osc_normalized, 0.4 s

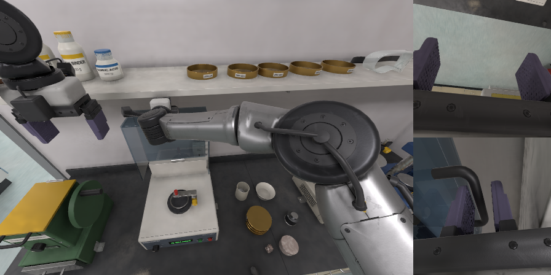R 731 81 1477, 98 0 -21, 21 -1 98, 24. L 517 235 1546, 0 0 -100, 0 -100 0, 94. Base. Camera 244 -9 1739, 76 -8 -65, -11 -99 0

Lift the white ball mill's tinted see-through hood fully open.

[-0.297, 0.002, 0.001, 0.092, 0.038, -0.066, 0.49, 0.000, 0.000, 0.000, 0.000, 0.000, 0.000, -1.00, 0.002, 0.000, 0.000]
